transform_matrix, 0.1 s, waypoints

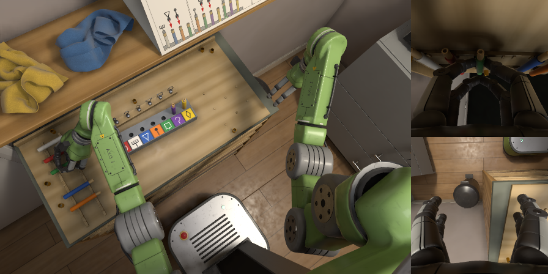R 389 -471 75, 0 0 -100, 0 100 0, 126, tips 18 -74 147, 18 74 147, -18 74 147, -18 -74 147. L 581 290 41, 0 68 -73, -100 0 0, 9, tips 18 13 146, 18 -12 146, -18 -4 146, -18 7 146. Base. Camera 251 58 894, 18 -21 -96, -56 -83 8
right matrix: -1.000 0.000 -0.002 0.389 0.000 1.000 0.001 -0.471 0.002 0.001 -1.000 0.075; gripper: 0.126; thumb: 0.018 -0.074 0.147; index: 0.018 0.074 0.147; middle: -0.018 0.074 0.147; ring: -0.018 -0.074 0.147
left matrix: -0.002 -1.000 0.004 0.581 -0.733 0.004 0.680 0.290 -0.680 -0.002 -0.733 0.041; gripper: 0.009; thumb: 0.018 0.013 0.146; index: 0.018 -0.012 0.146; middle: -0.018 -0.004 0.146; ring: -0.018 0.007 0.146
base: 0.000 0.000 0.000

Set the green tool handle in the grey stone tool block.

right matrix: -1.000 0.000 -0.001 0.389 0.000 1.000 0.000 -0.471 0.001 0.000 -1.000 0.075
left matrix: 0.000 -1.000 -0.004 0.582 -0.733 -0.002 0.680 0.290 -0.680 0.003 -0.733 0.042; gripper: 0.000; thumb: 0.018 0.004 0.142; index: 0.018 0.000 0.141; middle: -0.018 0.008 0.140; ring: -0.018 -0.005 0.140
base: 0.000 0.001 0.000
